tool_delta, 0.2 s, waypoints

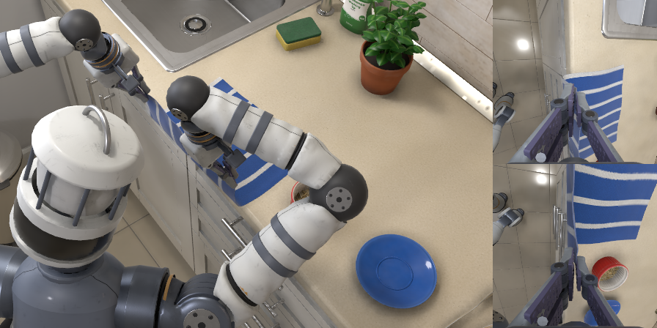R 1 935 652, 27 96 7, 72 -25 65, 1. L -180 935 856, 32 91 27, 73 -42 54, 2. Camera 1048, 3 81 59, 100 -4 0

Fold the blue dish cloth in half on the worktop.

R498543504504503500499 L502543513500502500499
